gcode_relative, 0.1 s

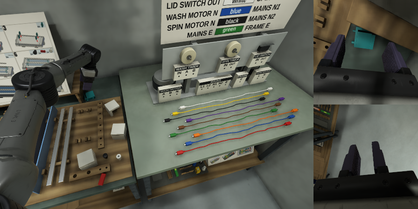R 303 -321 383, 39 0 -92, -1 -100 0, 25. L 404 770 94, -43 14 -89, 30 96 0, 72. Base. Head 44 48. Camera 217 54 625, 48 46 -74, 69 -72 0

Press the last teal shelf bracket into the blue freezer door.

T2 G91 G1 X0.0 Y0.0 Z0.0 A0.0 B0.0 C0.0 S72.6
